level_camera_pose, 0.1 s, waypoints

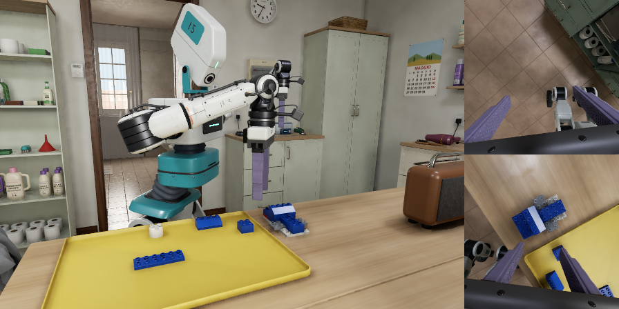R 75 222 699, 0 100 0, -27 0 -96, 73. L 232 98 1343, 0 100 -1, -17 -1 -99, 128. Base. Camera 315, 0 18 98, 100 -1 0
R519555425500600500473500404073 L558524586500600499483499401128 B500500500

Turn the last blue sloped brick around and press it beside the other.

R513555424500600500507500400073 B501500500
